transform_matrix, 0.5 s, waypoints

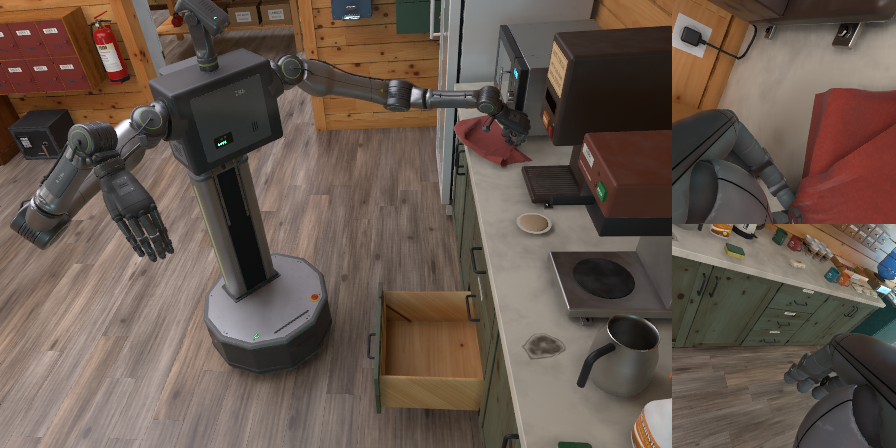R 567 -451 1247, 0 0 -100, 100 0 0, 114, tips 18 -13 147, 25 124 148, 5 125 149, -15 125 145, -33 123 122. L 619 901 918, -25 35 -90, -86 -51 4, 0, tips 18 -46 146, 20 -64 148, 8 -52 77, -12 -50 68, -26 -49 62. Camera 1554 -623 1947, -64 44 -63, 63 77 -10
right matrix: 0.000 1.000 -0.003 0.567 1.000 0.000 -0.001 -0.451 -0.001 -0.003 -1.000 1.247; gripper: 0.114; thumb: 0.018 -0.013 0.147; index: 0.025 0.124 0.148; middle: 0.005 0.125 0.149; ring: -0.015 0.125 0.145; little: -0.033 0.123 0.122
left matrix: 0.447 -0.860 -0.246 0.619 -0.787 -0.508 0.350 0.901 -0.426 0.037 -0.904 0.918; gripper: 0.000; thumb: 0.018 -0.046 0.146; index: 0.020 -0.064 0.148; middle: 0.008 -0.052 0.077; ring: -0.012 -0.050 0.068; little: -0.026 -0.049 0.062

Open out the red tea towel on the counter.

right matrix: 0.001 1.000 -0.002 0.568 1.000 -0.001 -0.001 -0.450 -0.001 -0.002 -1.000 1.247
left matrix: 0.446 -0.860 -0.249 0.619 -0.788 -0.509 0.348 0.896 -0.425 0.041 -0.904 0.933; thumb: 0.019 -0.056 0.143; index: 0.021 -0.054 0.144; middle: 0.008 -0.054 0.075; ring: -0.013 -0.051 0.067; little: -0.025 -0.049 0.061
